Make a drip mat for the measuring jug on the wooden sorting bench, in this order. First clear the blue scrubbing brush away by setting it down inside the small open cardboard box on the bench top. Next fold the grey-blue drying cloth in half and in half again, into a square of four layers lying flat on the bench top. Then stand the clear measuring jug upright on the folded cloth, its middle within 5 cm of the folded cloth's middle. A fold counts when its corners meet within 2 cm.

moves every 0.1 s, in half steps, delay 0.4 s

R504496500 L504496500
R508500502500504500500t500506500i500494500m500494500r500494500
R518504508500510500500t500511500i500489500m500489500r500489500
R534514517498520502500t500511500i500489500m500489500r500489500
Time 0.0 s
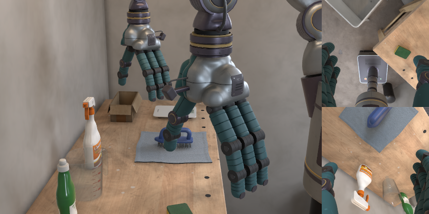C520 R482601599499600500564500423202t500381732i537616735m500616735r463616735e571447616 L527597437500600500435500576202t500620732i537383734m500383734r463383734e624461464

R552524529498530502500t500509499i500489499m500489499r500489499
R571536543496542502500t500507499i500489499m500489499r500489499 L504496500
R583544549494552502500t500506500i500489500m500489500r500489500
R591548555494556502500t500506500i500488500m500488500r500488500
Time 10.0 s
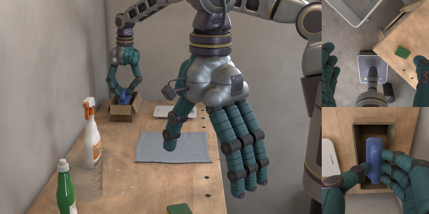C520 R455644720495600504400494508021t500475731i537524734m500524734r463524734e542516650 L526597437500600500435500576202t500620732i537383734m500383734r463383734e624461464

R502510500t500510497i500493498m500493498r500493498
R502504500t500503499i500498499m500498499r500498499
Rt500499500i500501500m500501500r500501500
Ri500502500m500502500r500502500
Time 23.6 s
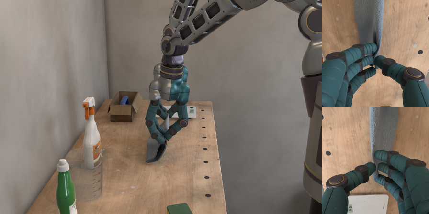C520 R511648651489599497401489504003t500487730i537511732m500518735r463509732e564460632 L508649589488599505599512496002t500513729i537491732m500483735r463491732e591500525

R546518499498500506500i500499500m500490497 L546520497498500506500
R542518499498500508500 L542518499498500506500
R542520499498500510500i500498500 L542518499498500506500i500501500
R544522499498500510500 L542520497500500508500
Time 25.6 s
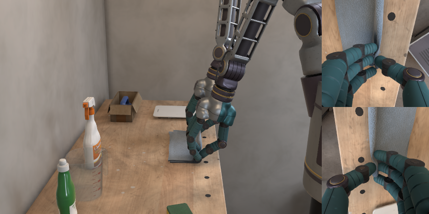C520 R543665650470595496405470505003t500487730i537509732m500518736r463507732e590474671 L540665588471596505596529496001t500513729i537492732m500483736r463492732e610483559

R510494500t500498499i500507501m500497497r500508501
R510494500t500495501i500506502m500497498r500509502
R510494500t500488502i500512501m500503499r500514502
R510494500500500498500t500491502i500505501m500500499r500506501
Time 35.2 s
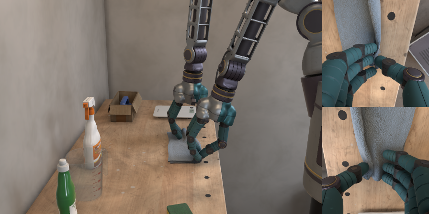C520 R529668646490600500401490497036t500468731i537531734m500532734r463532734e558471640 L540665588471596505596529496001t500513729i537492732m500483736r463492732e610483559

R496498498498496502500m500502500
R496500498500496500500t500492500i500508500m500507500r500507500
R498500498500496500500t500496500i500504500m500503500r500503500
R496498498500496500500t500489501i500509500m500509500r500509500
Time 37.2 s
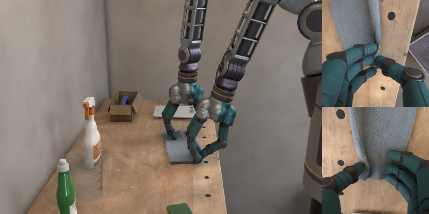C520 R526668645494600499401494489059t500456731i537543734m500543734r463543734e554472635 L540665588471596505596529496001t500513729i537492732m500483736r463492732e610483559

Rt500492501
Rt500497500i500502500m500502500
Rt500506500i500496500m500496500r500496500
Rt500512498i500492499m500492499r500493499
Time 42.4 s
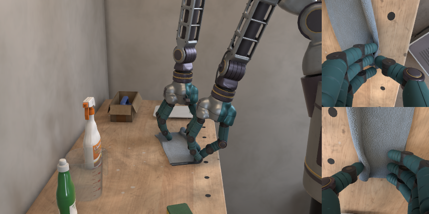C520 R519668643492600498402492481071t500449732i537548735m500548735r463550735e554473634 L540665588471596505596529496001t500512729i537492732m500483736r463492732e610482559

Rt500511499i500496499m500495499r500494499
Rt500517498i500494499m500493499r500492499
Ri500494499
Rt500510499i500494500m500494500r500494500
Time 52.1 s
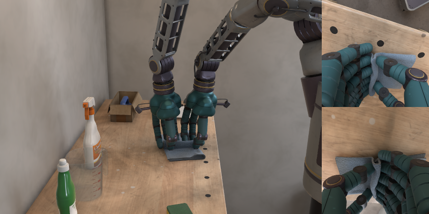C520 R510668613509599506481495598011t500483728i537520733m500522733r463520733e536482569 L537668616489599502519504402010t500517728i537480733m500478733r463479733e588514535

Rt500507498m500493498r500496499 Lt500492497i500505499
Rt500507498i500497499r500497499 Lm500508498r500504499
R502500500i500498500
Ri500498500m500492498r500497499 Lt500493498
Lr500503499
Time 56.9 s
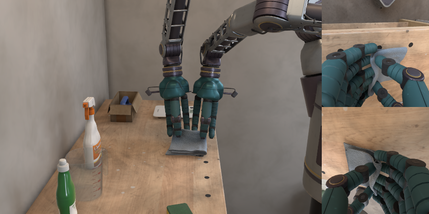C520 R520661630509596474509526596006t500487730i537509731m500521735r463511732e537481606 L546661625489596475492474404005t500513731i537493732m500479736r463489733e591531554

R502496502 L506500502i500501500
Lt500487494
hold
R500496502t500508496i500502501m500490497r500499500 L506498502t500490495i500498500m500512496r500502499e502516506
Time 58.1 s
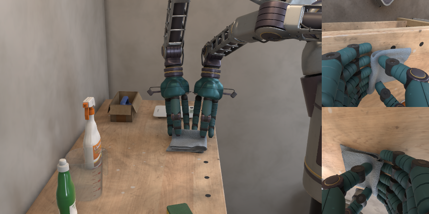C520 R520664640508595469510530595036t500468731i537531734m500533734r463531734e537485613 L548664635487595471493470405035t500532732i537470735m500468735r463470734e595539563

R502490498504498500500t500489500i500511500m500511500r500511500 L508490496504502500500t500509500i500489500m500491500r500490500
R500484490506496502500t500484500i500516500m500516500r500516500 L508482492508504498500t500515500i500485500m500485500r500485500
R498478482510496502500t500482500i500518500m500518500r500518500 L510478488510504498500t500518500i500482500m500482500r500483500
R498474480514494500500t500481500i500519500m500518500r500518500 L512476484512506498500t500519500i500482500m500482500r500482500
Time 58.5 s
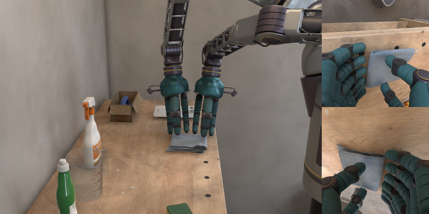C520 R520663643508595469510530595051t500459732i537538734m500538734r463538734e536486614 L549663638487595471493470405051t500541732i537463735m500462735r463462735e596541565

R498474476516492500500t500481500i500519500m500518500r500518500 L514476480516508496500t500520500i500481500m500482500r500481500
R494480472520490500500t500480500i500519500m500519500r500519500 L516478476520510494500t500520500i500481500m500481500r500481500
R493488466522488498500t500485500i500514500m500514500r500514500 L520486472522510494500t500516499i500485499m500485499r500485499
R491494464524488498500 L522492470522510494500e472506402
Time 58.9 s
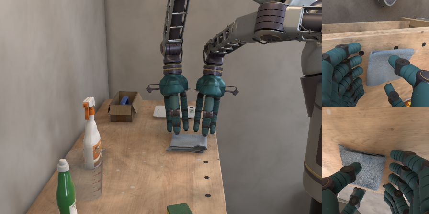C520 R519660641507596474507525597085t500443732i537555734m500556734r463556734e538480608 L550661637487596476491475404082t500556732i537446735m500446735r463446735e592536555

R491500466524488498500 L520498472522510494500m500496500e478512400
R494502470522488498500 L518500476520510494500e485512412
R496502476518490498500 L518504478518508496500e489516426
R494498482514492498500 L514496488514506498500e493512442
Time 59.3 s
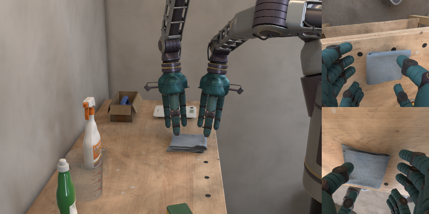C520 R517657636509599489500511599125t500422732i537576735m500576735r463576735e539475593 L554658632487599491483489402123t500577732i537425735m500425735r463425735e586531535

R498502486510494498500 L512500490510504496500
R500500492508496498500 L508500494
R502498496 L504498496502502498500
hold
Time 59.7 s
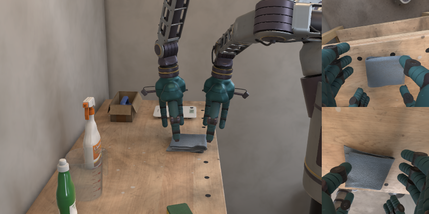C520 R515658631510599504493497600129t500420732i537578735m500577735r463577734e539476577 L557658628489599506476503403129t500580732i537422734m500422735r463423734e583532518

hold
hold
R506504498 L502504492
R508512498498502502500 L500512488498498500500
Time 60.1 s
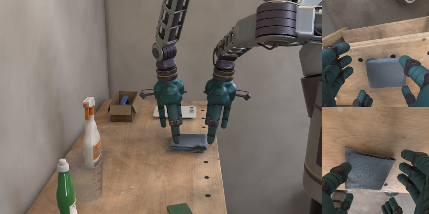C520 R515659629511599509491493599129t500420732i537578735m500577735r463577734e538477572 L558659627490599510474507404129t500580732i537422734m500422735r463423734e583533515

R506516498 L500516490
R504514500 L500514498
R502510500 L494508500
R502508500 L484502500
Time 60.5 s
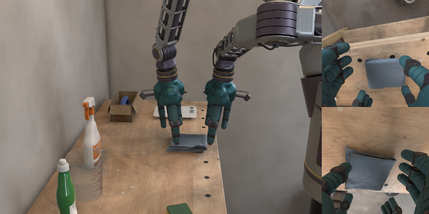C520 R515660629511599508491493599129t500420732i537578735m500577735r463577734e537478573 L558660625491599509474507404129t500580732i537422734m500422735r463423734e583534514

R502504500 L478498500
L474496500
L472496502
L474496502e500518504
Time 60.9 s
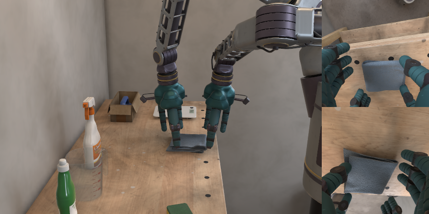C520 R515664629511599507491493599129t500420732i537578735m500577735r463577734e536480575 L556663625491599509475506403129t500580732i537422734m500422735r463423734e583535515

L478498502
L480500502
L492504502
L502508500
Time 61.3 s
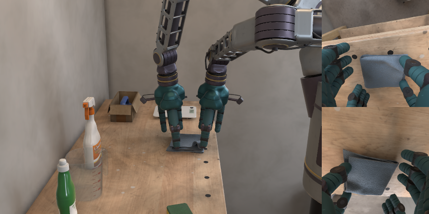C520 R515664629511599507492493599129t500420732i537578735m500577735r463577734e536480575 L550663625491599509474506404129t500580732i537422734m500422735r463423734e583537517

L510510498
L512510498
L512506500
L510504500
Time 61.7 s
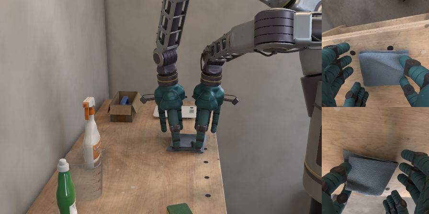C520 R515664629511599507492493599129t500420732i537578735m500577735r463577734e536480575 L547664626491599509475506403129t500580732i537422734m500422735r463423734e583539517

L506502500502500500500t500500501
hold
Rt500499500
hold
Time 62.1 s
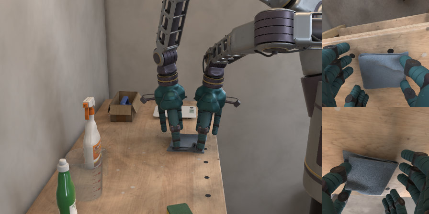C520 R515664629511599507491493599129t500420732i537578735m500577735r463577734e536480575 L548666626490599508474506404130t500581731i537422734m500422735r463423734e583539518

hold
R502498500500498498500 L504494498504500498500
L506486498
L512476498
L520472498t500499500
L530476498
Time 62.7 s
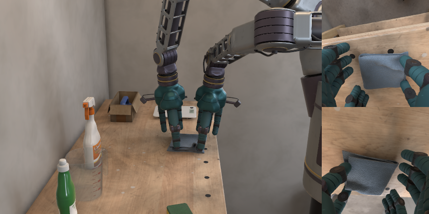C520 R515664629511599507491494599130t500420732i537578735m500577735r463577734e536481575 L548666626490599508474506404130t500581732i537422734m500422735r463423734e583538518

L538488495e500502488
L540502495
L536514497
L524522500
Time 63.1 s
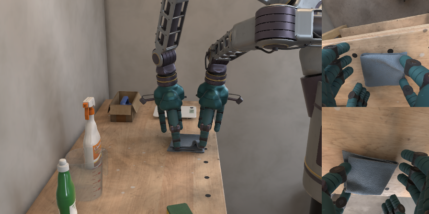C520 R515664629512599507491494599130t500420732i537578735m500577735r463577734e535481575 L552661625490599510474507404130t500581732i537422734m500422735r463423734e583535515

L512524500
L496516500
L486504500
L482494500
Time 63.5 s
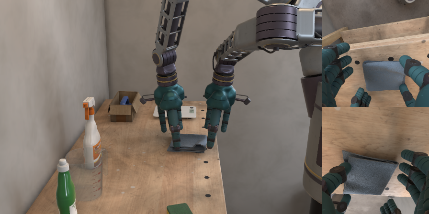C520 R515664629512599507491494599130t500420732i537578735m500577735r463577734e536481574 L558664625490599510474507404130t500580732i537422734m500422735r463423734e583536514

L482490502502500500500
L482488502
L480488500
L480488500
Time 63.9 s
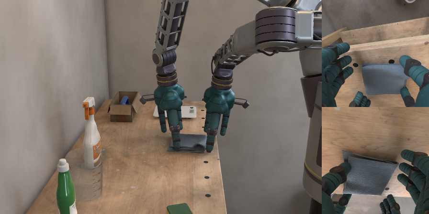C520 R515664629512599507491494599130t500420732i537578735m500577735r463577734e536481575 L556666625491599510474507404130t500580732i537422734m500422735r463423734e583538515

L480490502e500510506
L480494502e500512508
L484498502e500512510
L490502502e500514508
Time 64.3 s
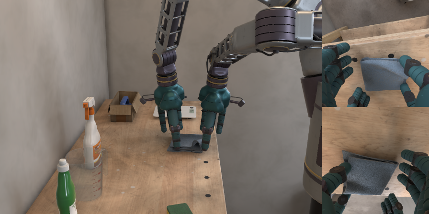C520 R515664629512599507491494599130t500420732i537578735m500577735r463577734e536481575 L551665625491599511474508404130t500580732i537422734m500422735r463423734e583537515

L502508500
L506508498
L510508500
L508506500
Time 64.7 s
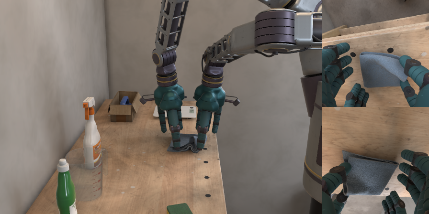C520 R515665629512599507491494599130t500420732i537578735m500577735r463577734e535481575 L547665626492599510474508404130t500580732i537422734m500422735r463423734e583539516

L506504500
hold
hold
L506490500498500500500t500500499
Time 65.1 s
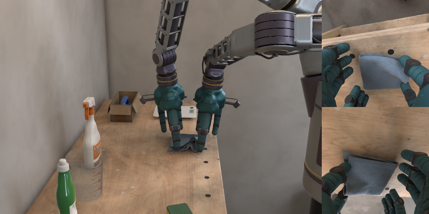C520 R515664629512599507491494599130t500420732i537578735m500577735r463577734e535481575 L548667625491599511474508404130t500580732i537422734m500422735r463423734e583540516

L506484500
L504478500
L502476500500500502500
L498478500
L496484500
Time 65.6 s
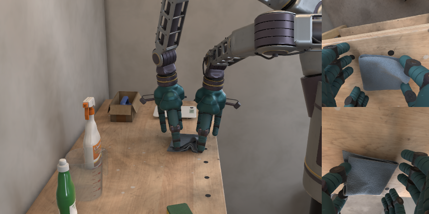C520 R515664629512599507491494599130t500420732i537578735m500577735r463577734e535481575 L549667625491599510474507404129t500580732i537422734m500422735r463423734e583539517

L498490500t500500501
hold
hold
hold
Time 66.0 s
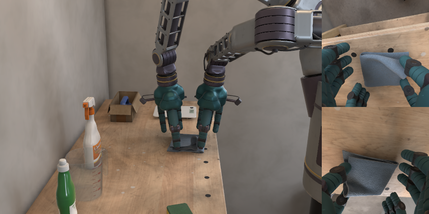C520 R515664629512599507491494599130t500420732i537578735m500577735r463577734e535481575 L548663625490599510474507404129t500580731i537422734m500422735r463423734e583537516

R504498498502500502500 L504504498
L504510498500502500500
L504514500
L504512500500500500500
L506510500e500516504
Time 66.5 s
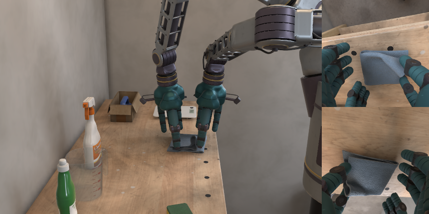C520 R515664629511599508491494599130t500420732i537578735m500577735r463577734e535481575 L548662626490599510474507404129t500580732i537422734m500422735r463423734e583537516

R502498500 L508508498e498520504
L508504498e500514504
L506504500
R502496500 L508500500
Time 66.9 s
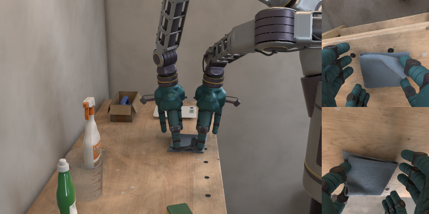C520 R515665629511599508491493599130t500420732i537578735m500577735r463577734e536481574 L548666626491599509474507404129t500580732i537422734m500422735r463423734e583539517

R500496498 L510500500t500500499
R498496496 L512500498
R498496496 L512500498
L510498498
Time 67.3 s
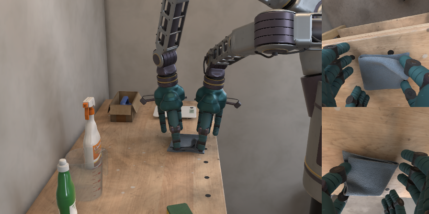C520 R515665629511599508491493599130t500420732i537578735m500577735r463577734e535481574 L549667625490599509473506404129t500580732i537422734m500422735r463423734e583539517

R500496498 L510498500
hold
Lt500500501
hold
